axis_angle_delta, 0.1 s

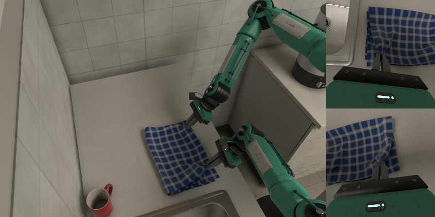R 507 -464 56, 58 0 -81, 1 -100 0, 4. L 492 -257 53, 58 -9 -81, -10 -99 4, 5. Camera 835 175 973, -21 -63 -75, -95 31 1

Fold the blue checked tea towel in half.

right position: -0.4 0.0 -0.7; rotation: -0.93 -0.06 0.37 0.1; gripper: 0.1
left position: -0.4 -0.1 -0.7; rotation: 0.34 -0.25 -0.91 0.1; gripper: 0.4
